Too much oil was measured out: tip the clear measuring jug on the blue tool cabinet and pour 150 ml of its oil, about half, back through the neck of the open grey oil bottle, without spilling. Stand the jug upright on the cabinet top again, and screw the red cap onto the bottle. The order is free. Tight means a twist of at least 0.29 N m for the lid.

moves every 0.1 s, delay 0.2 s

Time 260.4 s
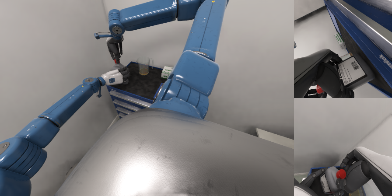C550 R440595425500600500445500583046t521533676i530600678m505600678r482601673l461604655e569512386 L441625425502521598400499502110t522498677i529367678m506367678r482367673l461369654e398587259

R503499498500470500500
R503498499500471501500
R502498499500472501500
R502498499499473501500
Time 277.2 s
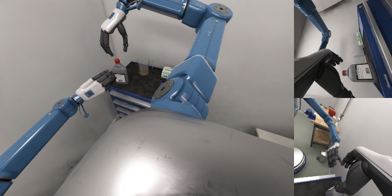C550 R454569404502600498416501446070t521520676i530612678m506612678r482613673l461615655e576529387 L424613384504521598409540496136t521515675i530352677m506351678r483350673l460352645e372602217

hold
hold
hold
hold
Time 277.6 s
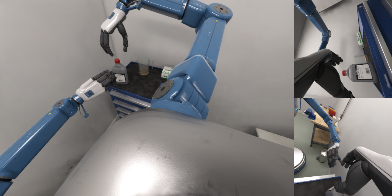C550 R454569404502600498416501446070t521520676i530612678m506612678r482613673l461615655e576529387 L424613384504521598409540496136t521515675i530352677m506351678r483350673l460352645e372602217

done
